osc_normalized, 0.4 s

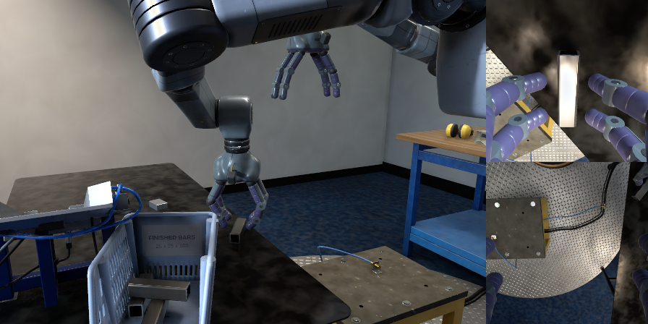R 563 90 1142, 0 0 -100, 0 100 0, 151, tips 22 -87 176, 22 87 176, -22 87 176, -22 -87 176. L 463 344 845, 7 -5 -100, 56 83 0, 44, tips 22 32 176, 22 -32 176, -22 -32 176, -22 31 176. Camera -373 718 1210, 88 -41 -23, -42 -91 0

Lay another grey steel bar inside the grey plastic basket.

[0.000, 0.000, 0.000, 0.000, 0.000, 0.000, -1.00, 0.000, 0.000, 0.000, 0.000, 0.000, 0.000, 0.000, 0.000, 0.000, 0.000, 0.000, 0.000, -0.001, 0.000, -0.114, 0.000, 0.000, 0.000, 0.41, 0.000, 0.000, 0.000, 0.000, 0.000, 0.000, 0.000, 0.000, 0.000, 0.000, 0.006, 0.000]
